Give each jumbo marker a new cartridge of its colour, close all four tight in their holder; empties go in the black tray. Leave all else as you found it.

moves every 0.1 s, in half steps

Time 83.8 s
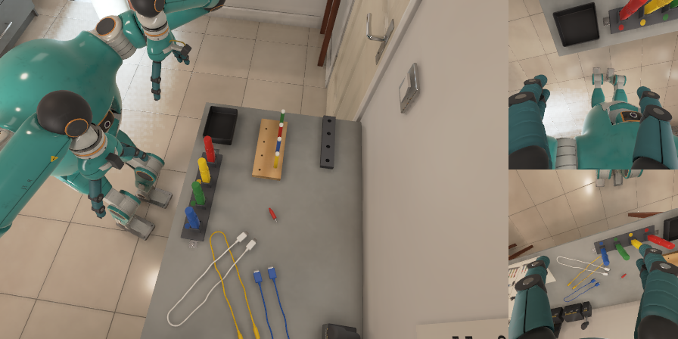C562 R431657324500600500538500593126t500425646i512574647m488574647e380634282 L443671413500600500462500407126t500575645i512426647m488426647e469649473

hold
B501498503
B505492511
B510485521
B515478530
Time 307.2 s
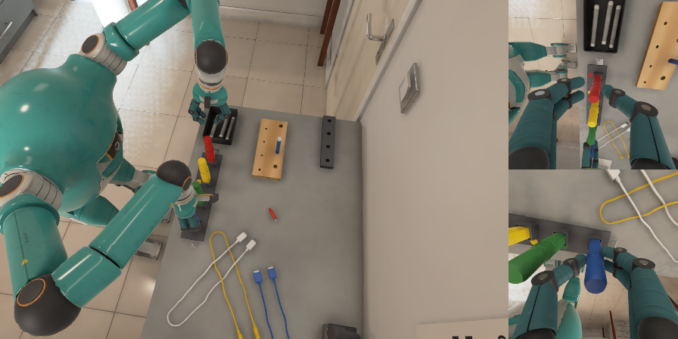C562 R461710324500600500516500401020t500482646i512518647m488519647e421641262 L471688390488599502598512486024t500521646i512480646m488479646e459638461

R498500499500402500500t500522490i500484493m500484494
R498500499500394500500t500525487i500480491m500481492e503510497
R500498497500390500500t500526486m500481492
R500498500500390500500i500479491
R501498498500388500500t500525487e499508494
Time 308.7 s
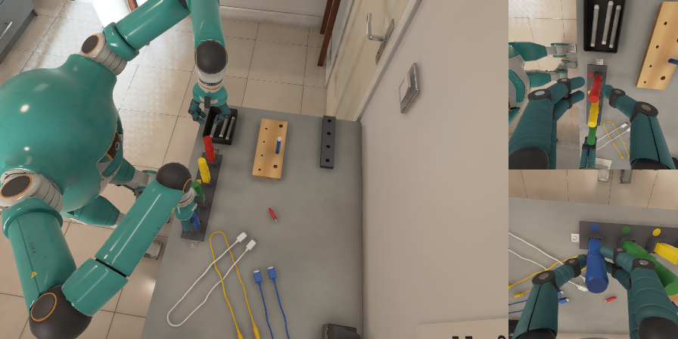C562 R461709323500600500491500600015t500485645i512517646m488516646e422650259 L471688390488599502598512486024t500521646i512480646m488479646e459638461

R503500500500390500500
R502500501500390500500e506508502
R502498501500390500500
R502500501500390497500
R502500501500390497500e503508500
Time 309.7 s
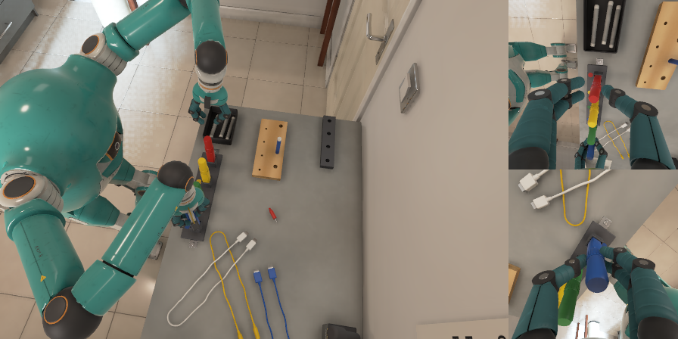C562 R461709324499600500417499445015t500485645i512517646m488516646e425655259 L471688390488599502598512486024t500521646i512480646m488479646e459639461

R500498500501478498500
R500500500501496498500
hold
hold
R500500500500502500500t500519491i500484494m500487495
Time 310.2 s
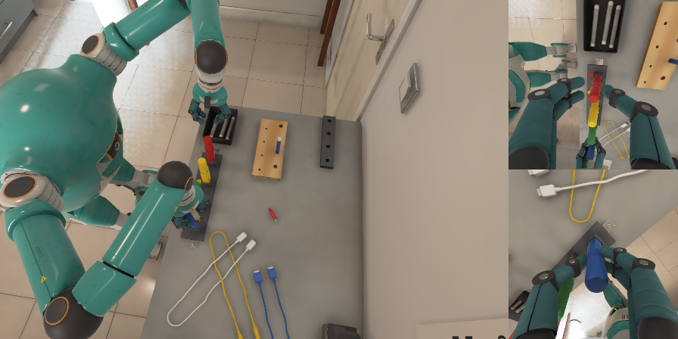C562 R462709324500600501423500437015t500485645i512517646m488516646e425656259 L471688390488599502598512486024t500521646i512480646m488479646e459639461

R500500500500512500500t500507498i500494499m500495499
R501500498500546500500t500499500i500501500m500501500
R501500498500582500500t500498500i500502500m500502500e494488498
R500500497500602500500t500497499i500503499m500503499
R500500497500608500500t500497500i500504500m500504500
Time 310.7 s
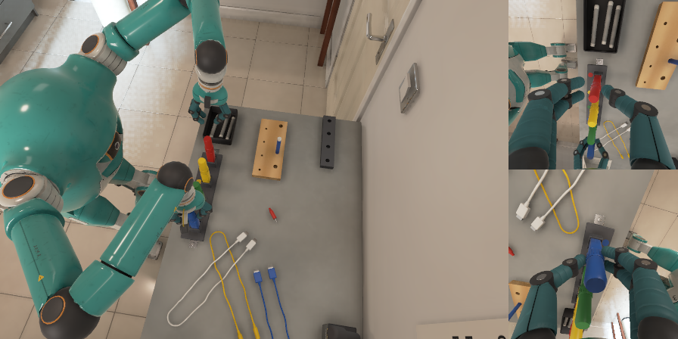C562 R462709323500600501400500496022t500481645i512520646m488520646e424654259 L471688390488599502598512486024t500521646i512480646m488479646e459638461

R500500497500610500500t500495500i500504500m500505500e494486501
R500500497499610502500m500503500
R498500499499610502500m500502500
R498500499500610500500t500498500
R498500499500610500500e493486499
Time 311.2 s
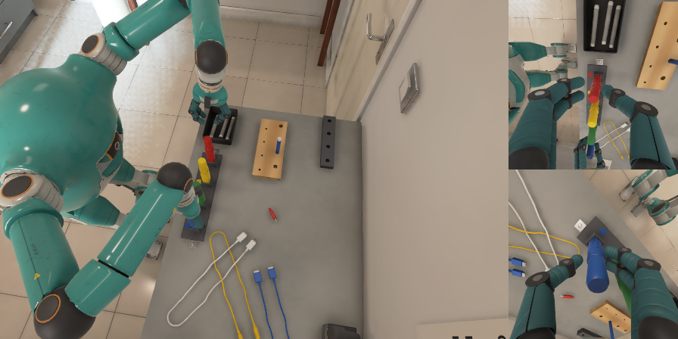C562 R461709323500600500446500584030t500476645i512524647m488523646e423652259 L471688390488599502598512486024t500521646i512480646m488479646e459638461

R497500500500610500500
R497498500500610500500
R497500500500610500500
R497500500500610500500e496486502
R497500500500610500500
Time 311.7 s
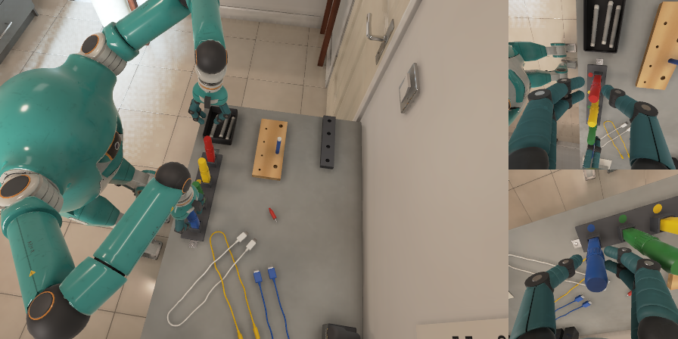C562 R461709323500600500545500589031t500475645i512524647m488523646e422649259 L471688390488599502598512486024t500521646i512480646m488479646e459638461

R499500502500610500500
R499500502500610500500e497490503
R500500503500610500500
R500500503500610500500e496486502
R502500501502610501500
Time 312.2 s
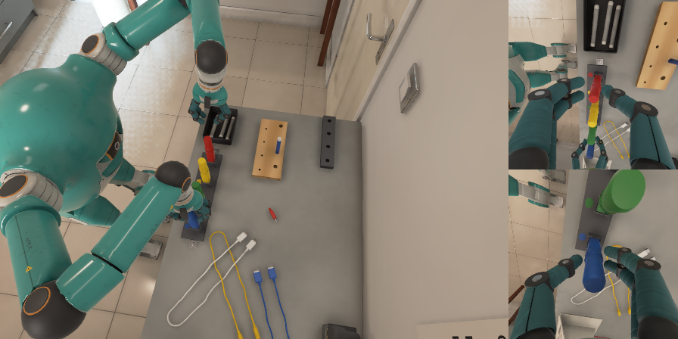C562 R461709324500600500600500506031t500475645i512524647m488523646e421646260 L471688390488599502598512486024t500521646i512480646m488479646e459638461

R502500501500612500500
R502500501500612500500e498486506
R500500503500610500500
R500500503500610500500
R502500501500610500500
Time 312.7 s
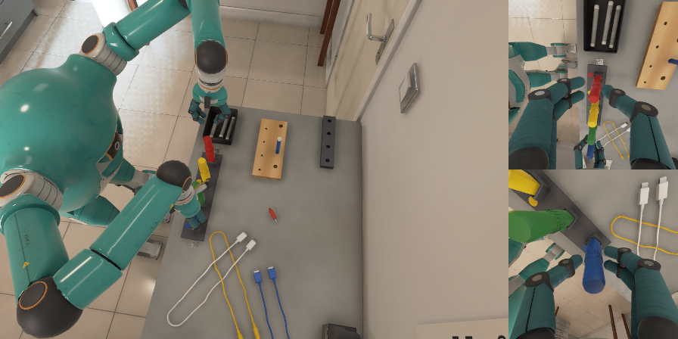C562 R461709324500600500564500423031t500475645i512524647m488523646e421643261 L471688390488599502598512486024t500521646i512480646m488479646e459638461

R503500500500610500500e498486506
R503500500500602500500
R503500500500564500500
hold
R500500500500504500500
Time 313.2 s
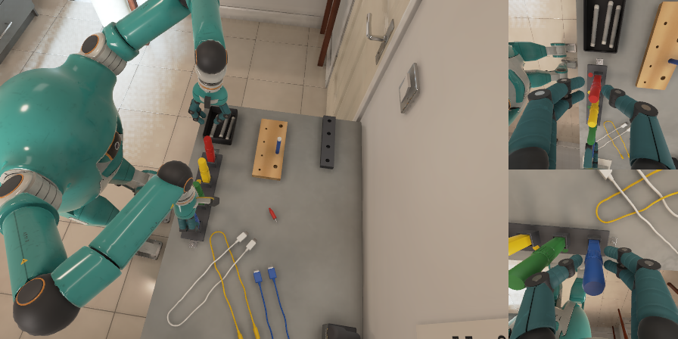C562 R461709324500600500499500400031t500475645i512524647m488523646e421641262 L471688390488599502598512486024t500521646i512480646m488479646e459638461

hold
hold
R500500500500498500500t500503501i500496500m500497501
R499500502500496500500t500504501i500495500m500496501
R499498502500494500500t500505500i500495500m500496500
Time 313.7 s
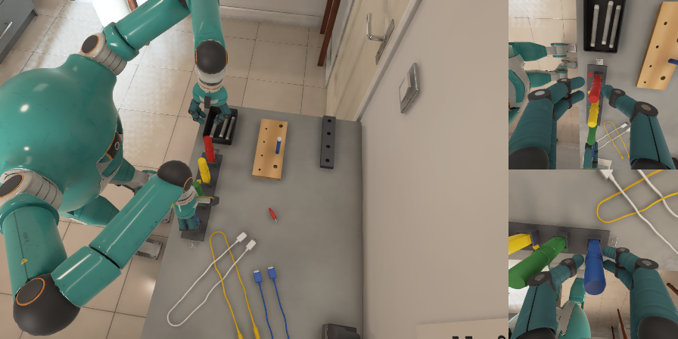C562 R461709324500600500500500400025t500478646i512520647m488521647e421641262 L471688390488599502598512486024t500521646i512480646m488479646e459638461

R499498502500486500500t500506500i500495500m500494500
R500500500500456500500t500505498i500497499m500496499
R498502499500422500500t500514494i500489496m500488496e500504497
R498502499500402500500t500523489i500483493m500482492
R498500499500394500500m500482493
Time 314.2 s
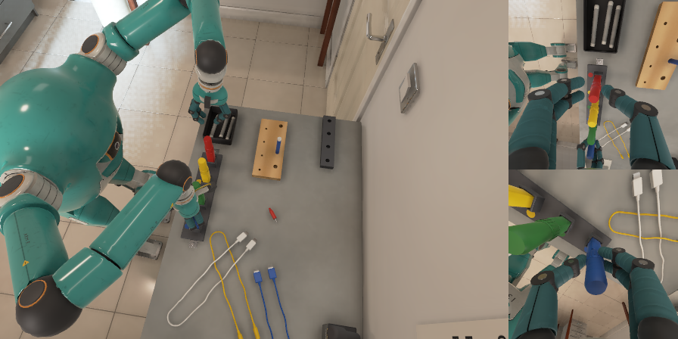C562 R461709324500600500558500419016t500484644i512515645m488517646e421642261 L471688390488599502598512486024t500521646i512480646m488479646e459638461

R498498499500392500500t500522490i500485494m500481493
R498498499500390500500t500519491i500488495m500484493e499508494
R498500499500390500500t500520491i500486495m500482493
R498500499500388500500t500521490i500485494m500481492
R500500497500388500500e498508493
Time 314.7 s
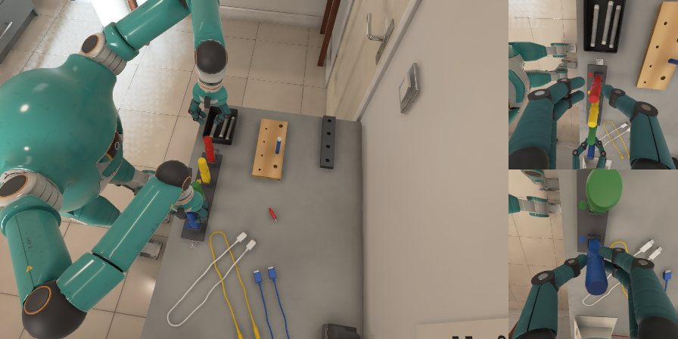C562 R460709324500600500600500510015t500484644i512515645m488518646e422646260 L471688390488599502598512486024t500521646i512480646m488479646e459638461

R500500497500390500500i500486494
R500500497500390500500t500520490
R501500498500390500500e501510496
R501500498500390500500
R501500498500388500500
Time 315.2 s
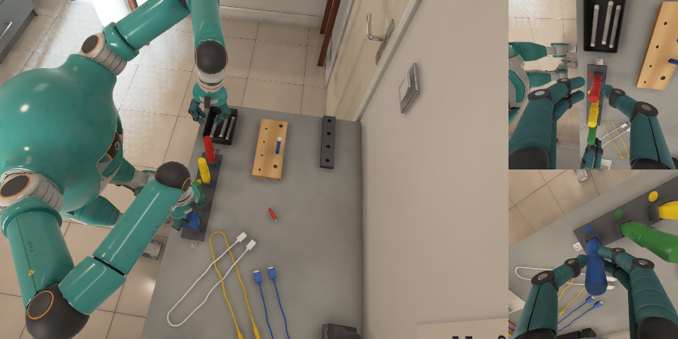C562 R460709323500600500542500591015t500484644i512515645m488518646e422648259 L471688390488599502598512486024t500521646i512480646m488479646e459638461

R503500497500388500500e503508500
R504500498500390500500
R503500500500390500500
R502500501500390500500e504508501
R502500501500390500500
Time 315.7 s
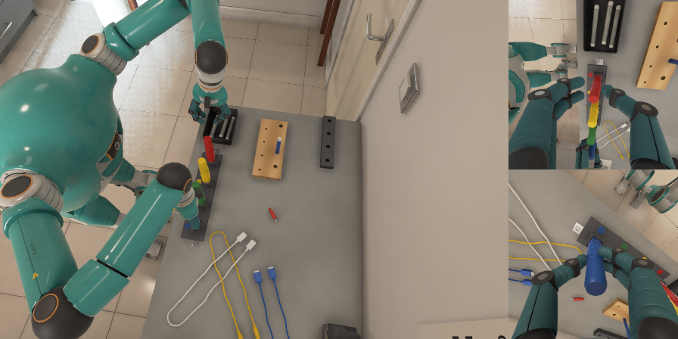C562 R461709323500600501443499582015t500484644i512515645m488518646e423651259 L471688390488599502598512486024t500521646i512480646m488479646e459639461

R502500501498390499500
R502500501498390499500e506506502
R502498501500388500500
R502498501500388500500
R502500501500390500500e506510502
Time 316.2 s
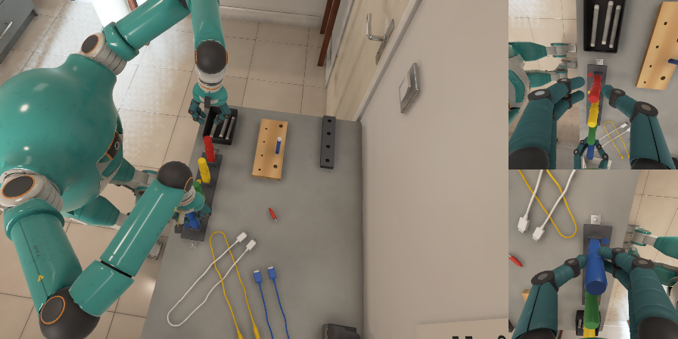C562 R461709323500600500400500491015t500484644i512515645m488518646e424654259 L471688390488599502598512486024t500521646i512480646m488479646e459638461

R502500501500390500500
R500500503501398498500
R500500503501436498500
Rt500518492i500488496m500482493
R500500500500496500500t500514494i500491497m500486495
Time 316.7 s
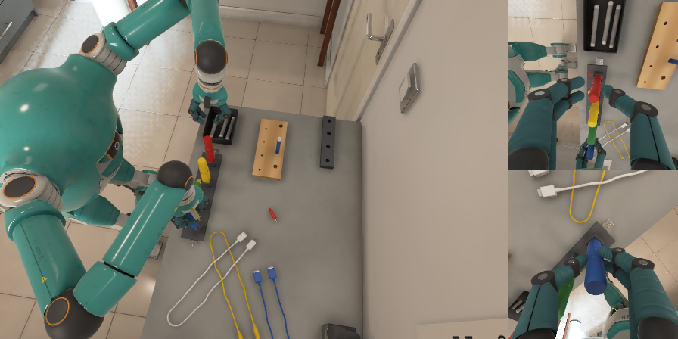C562 R462709324500600500423500437015t500484644i512515646m488518646e425656259 L471688390488599502598512486024t500521646i512480646m488479646e459638461

hold
Ri500491497
Rt500511496i500493498m500489496
R500500500500504500500t500504499i500498499m500496499
R500500500500512500500t500499500i500501500m500501500e497492500
R500498500500544500500t500498500i500502500m500502500
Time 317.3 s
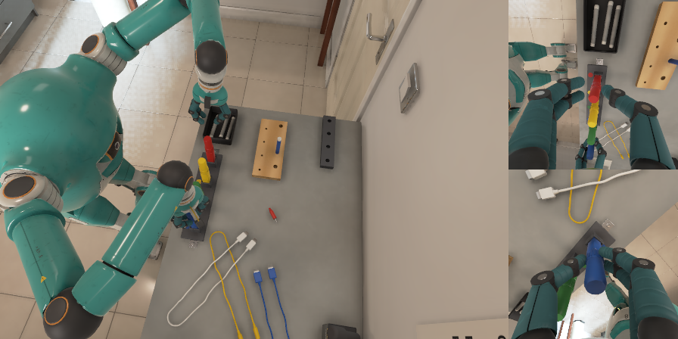C562 R462709324500600500418500443019t500482645i512516646m488519647e425655259 L471688390488599502598512486024t500521646i512480646m488479646e459638461

R501500498500582500500t500497500i500503500m500503500
R501500498500602500500t500497500i500504500m500504500e496490499
R501500498500608500500
R500500497500608500500i500503500
R500500497500610500500t500498500i500503500e493486499
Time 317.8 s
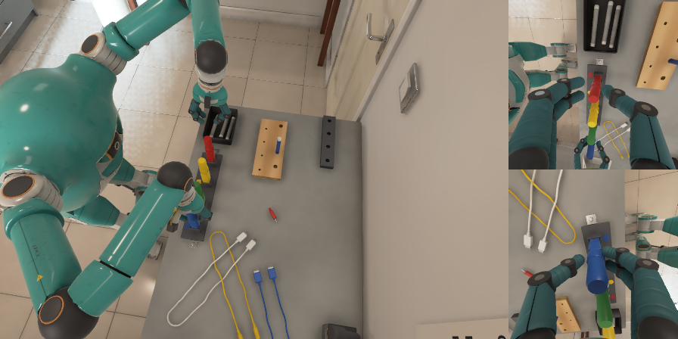C562 R462709323500600501407500536026t500478645i512521646m488523647e424654259 L471688390488599502598512486024t500521646i512480646m488479646e459638461

R498500499500610500500t500498500
R497500500499610502500t500498500
R497500500499610502500t500498500e497490500
R497502500500610500500
R497502500500610500500i500501500
